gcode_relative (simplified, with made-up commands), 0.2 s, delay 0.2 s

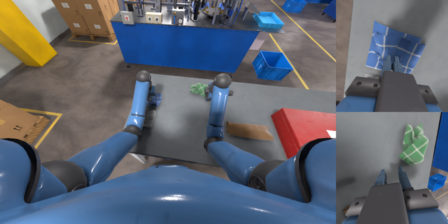R 590 -272 893, 36 -4 -93, 92 -12 36, 35. L 620 131 831, 11 -1 -99, 4 -100 2, 10. Base. Head 0 58. Camera 99 0 1482, 53 0 -85, 0 -100 0

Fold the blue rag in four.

T2 G91 G1 X-0.4 Y1.6 Z2.4 A-0.5 B-0.5 C2.2 S7.0
